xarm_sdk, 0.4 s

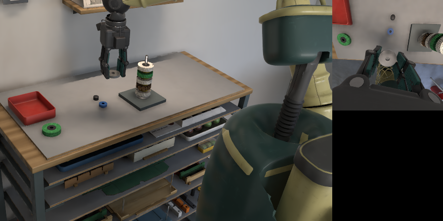R 594 220 187, 0 -1 -100, 0 -100 1, 42. Camera -475 658 756, 73 -45 -52, -46 -88 12
arm.set_servo_cartesian([594.0, 220.5, 187.3, 179.6, 0.2, 0.0])
arm.set_gripper_position(317)

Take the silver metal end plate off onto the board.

arm.set_servo_cartesian([594.0, 223.3, 98.7, 180.0, 0.0, 0.0])
arm.set_gripper_position(246)
